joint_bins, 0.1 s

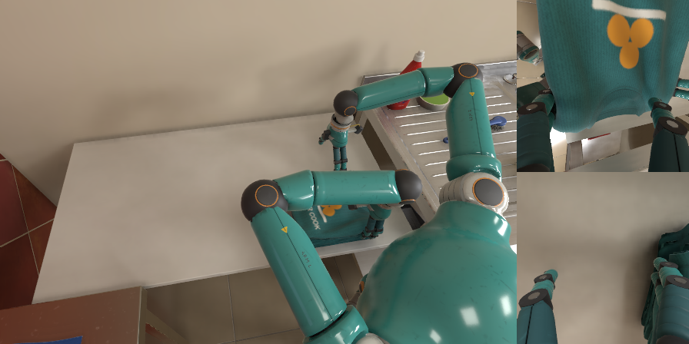R joints 131 87 -103 115 103 -76 -98, 473 -275 55, 0 0 -100, -87 49 0, 126, tips 0 -75 146, 12 79 145, -12 78 145. L joints 133 18 -72 121 86 -88 -85, 272 -139 95, 23 -17 -96, 76 -58 29, 126, tips 0 75 145, 12 -66 149, -12 -70 148. Torso joints 355. Base. Camera 191 372 842, 42 -43 -80, -72 -70 0

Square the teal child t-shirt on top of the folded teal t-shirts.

128 128 128 128 128 128 128 255 128 128 128 128 127 128 128 127 128 129 129 130 129 130 127 129 255 128 128 128 128 126 127 128 127 128 128 128 128 128
